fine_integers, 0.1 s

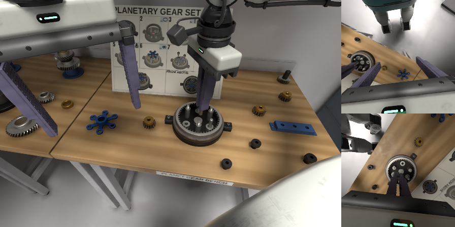R 393 -260 963, -1 -1 -100, 99 -10 -1, 9. L 373 -11 1062, 0 0 -100, 0 100 0, 128. Base. Head -27 46. Camera 142 -36 1263, 62 -31 -72, -45 -89 0
39287,-25972,96264,23304,21034,-220,866,37272,-1107,106211,-4,31409,20,12800,0,0,0,-4692,8070

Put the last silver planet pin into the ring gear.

40897,-23242,94852,23316,21033,-1,0,37269,-1106,106194,-2,31415,4,12800,3,1,0,-4690,8071
